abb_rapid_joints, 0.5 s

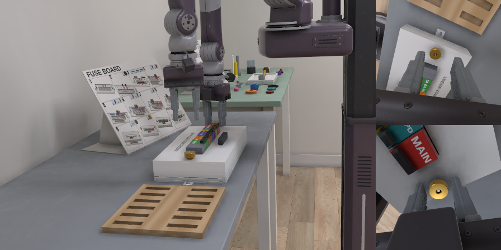R joints -44 54 24 102 -33 1 5, 299 38 79, 0 -1 -100, 95 -31 1, 41. L joints 43 53 -13 135 2 5 -123, 292 407 181, 0 0 -100, 98 21 0, 40. Torso joints 855. Base. Camera -21 1541 427, 26 -94 -22, -97 -25 -6
T_ROB_R: MoveAbsJ [-43.9,53.6,23.8,101.9,-32.8,1.0,4.6], vmax, fine, tool0;
T_ROB_R: g_MoveTo 40.6;
T_ROB_L: MoveAbsJ [43.2,53.4,-13.4,134.8,1.8,5.0,-122.8], vmax, fine, tool0;
T_ROB_L: g_MoveTo 40.4;
Set_torso [854.8];
Set_base [0.0,0.0,0.0];

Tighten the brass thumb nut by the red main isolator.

T_ROB_R: MoveAbsJ [-43.7,52.1,26.4,100.7,-33.1,0.7,4.8], vmax, fine, tool0;
T_ROB_R: g_MoveTo 28.0;
Set_base [0.0,0.1,0.0];
